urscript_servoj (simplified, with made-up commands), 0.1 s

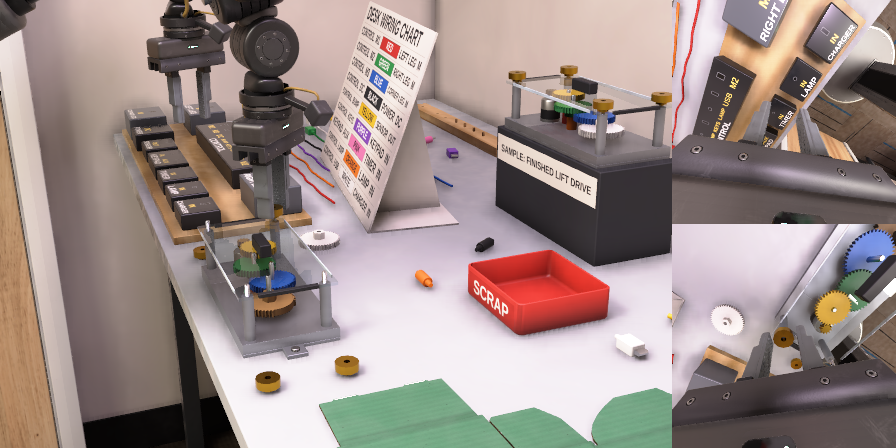R joints 118 12 -126 109 -54 17 -135, 488 -120 892, 0 0 -100, -66 -75 0, 32. L joints 120 29 -111 125 -70 18 -66, 434 192 953, 0 0 -100, -94 -33 0, 35. Torso joints 653. Base. Camera 251 -1207 1272, 27 90 -35, 95 -30 -3
right: servoj([2.0519, 0.2102, -2.1922, 1.9053, -0.9423, 0.2893, -2.3489])
right: rq_move(182)
left: servoj([2.0894, 0.5026, -1.9322, 2.1890, -1.2253, 0.3098, -1.1496])
left: rq_move(174)
set_torso([0.653])
set_base([0.000, 0.000, 0.0000])

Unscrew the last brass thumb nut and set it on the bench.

right: servoj([2.0201, 0.2296, -2.1386, 1.9000, -1.0020, 0.2746, -1.9014])
set_base([0.000, 0.000, -0.0002])
